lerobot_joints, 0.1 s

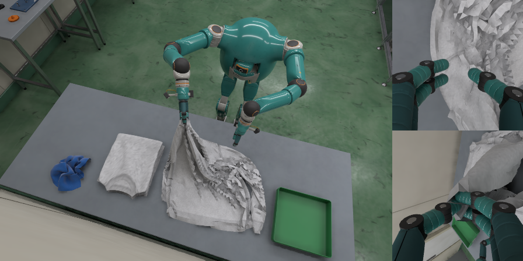R joints 114 62 -50 71 -103 69 15, 747 -208 382, 74 27 -62, -58 -21 -79, 0, tips 0 -3 142, 12 5 144, -12 8 145. L joints 118 37 -72 59 -93 85 44, 675 42 180, 25 -9 -96, 96 -7 26, 26, tips 0 23 145, 12 -20 146, -12 -20 147. Torso joints 404. Base. Camera 1210 -27 1218, -45 -12 -88, -28 96 1
{"right_j1.pos": 113.6, "right_j2.pos": 62.0, "right_j3.pos": -50.1, "right_j4.pos": 70.8, "right_j5.pos": -103.2, "right_j6.pos": 69.2, "right_j7.pos": 15.5, "right_grip.pos": 0, "right_thumb_x.pos": 0.0, "right_thumb_y.pos": -3.3, "right_thumb_z.pos": 141.5, "right_index_x.pos": 11.5, "right_index_y.pos": 5.3, "right_index_z.pos": 143.8, "right_middle_x.pos": -11.5, "right_middle_y.pos": 8.3, "right_middle_z.pos": 145.3, "left_j1.pos": 118.4, "left_j2.pos": 36.6, "left_j3.pos": -71.7, "left_j4.pos": 58.8, "left_j5.pos": -92.8, "left_j6.pos": 84.6, "left_j7.pos": 43.9, "left_grip.pos": 20, "left_thumb_x.pos": 0.0, "left_thumb_y.pos": 22.8, "left_thumb_z.pos": 145.1, "left_index_x.pos": 11.5, "left_index_y.pos": -19.6, "left_index_z.pos": 146.4, "left_middle_x.pos": -11.5, "left_middle_y.pos": -20.2, "left_middle_z.pos": 146.5, "t1.pos": 404.3, "forward.pos": 0.0, "left.pos": 0.0, "turn_left.pos": 0.0}

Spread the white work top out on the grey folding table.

{"right_j1.pos": 113.6, "right_j2.pos": 62.1, "right_j3.pos": -50.1, "right_j4.pos": 70.9, "right_j5.pos": -103.1, "right_j6.pos": 69.2, "right_j7.pos": 15.5, "right_grip.pos": 0, "right_thumb_x.pos": 0.0, "right_thumb_y.pos": 13.7, "right_thumb_z.pos": 130.8, "right_index_x.pos": 11.5, "right_index_y.pos": -8.7, "right_index_z.pos": 136.7, "right_middle_x.pos": -11.5, "right_middle_y.pos": -8.6, "right_middle_z.pos": 136.4, "left_j1.pos": 117.1, "left_j2.pos": 30.8, "left_j3.pos": -72.8, "left_j4.pos": 53.2, "left_j5.pos": -92.3, "left_j6.pos": 85.0, "left_j7.pos": 45.0, "left_grip.pos": 23, "left_thumb_x.pos": 0.0, "left_thumb_y.pos": 24.8, "left_thumb_z.pos": 145.1, "left_index_x.pos": 11.5, "left_index_y.pos": -23.6, "left_index_z.pos": 146.4, "left_middle_x.pos": -11.5, "left_middle_y.pos": -24.2, "left_middle_z.pos": 146.5, "t1.pos": 404.4, "forward.pos": 0.1, "left.pos": 0.1, "turn_left.pos": 0.0}
